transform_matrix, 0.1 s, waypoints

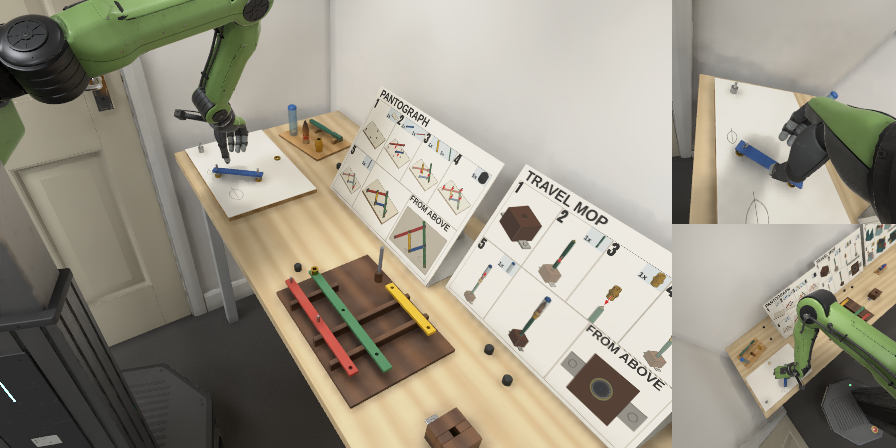R 417 -398 95, 2 1 -100, 95 -32 1, 37, tips 15 21 125, 21 73 125, 4 73 125, -12 74 122. Base. Camera -711 -467 755, 76 -15 -64, -19 -98 0
matrix: 0.324 0.946 0.020 0.417 0.946 -0.325 0.013 -0.398 0.019 0.014 -1.000 0.095; gripper: 0.037; thumb: 0.015 0.021 0.125; index: 0.021 0.073 0.125; middle: 0.004 0.073 0.125; ring: -0.012 0.074 0.122
base: 0.000 0.000 0.000

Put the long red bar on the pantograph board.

matrix: 0.274 0.961 0.019 0.417 0.961 -0.275 0.014 -0.396 0.019 0.014 -1.000 0.099; thumb: 0.015 0.021 0.124; index: 0.022 0.074 0.125; ring: -0.012 0.075 0.122
base: 0.000 0.000 -0.001
